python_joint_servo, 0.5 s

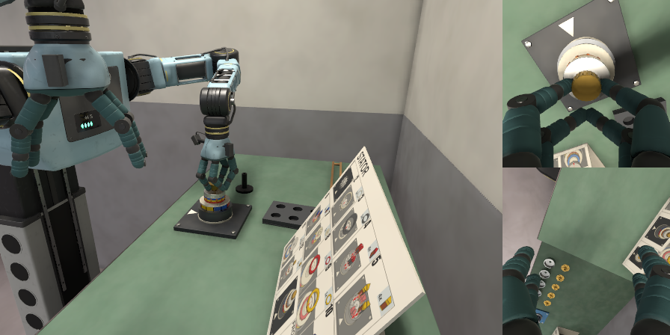R joints 109 78 -75 123 113 -115 23, 341 -304 321, 0 0 -100, 88 47 0, 112, tips 19 -66 131, 19 66 131, -19 66 131, -19 -66 131. L joints 100 43 -108 125 90 -77 -34, 364 113 107, 0 0 -100, 42 91 0, 24, tips 19 20 130, 19 -20 131, -19 -5 126, -19 5 126. Torso joints 728. Base. Camera 640 -625 451, -23 91 -35, 97 25 0
right.servo_j([1.907, 1.353, -1.308, 2.145, 1.979, -2.013, 0.404])
right.gripper.move(0.112)
right.move_thumb(0.019, -0.066, 0.131)
right.move_index(0.019, 0.066, 0.131)
right.move_middle(-0.019, 0.066, 0.131)
right.move_ring(-0.019, -0.066, 0.131)
left.servo_j([1.751, 0.747, -1.881, 2.186, 1.570, -1.341, -0.590])
left.gripper.move(0.024)
left.move_thumb(0.019, 0.020, 0.130)
left.move_index(0.019, -0.020, 0.131)
left.move_middle(-0.019, -0.005, 0.126)
left.move_ring(-0.019, 0.005, 0.126)
torso.move(0.728)
base.move(0.000, 0.000, 0.000)

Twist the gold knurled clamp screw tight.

right.servo_j([1.907, 1.355, -1.307, 2.146, 1.980, -2.013, 0.403])
left.servo_j([1.756, 0.712, -1.880, 2.221, 1.570, -1.337, -1.580])
left.gripper.move(0.010)
left.move_thumb(0.019, -0.003, 0.120)
left.move_index(0.019, 0.014, 0.112)
left.move_middle(-0.019, 0.013, 0.114)
left.move_ring(-0.019, -0.013, 0.116)
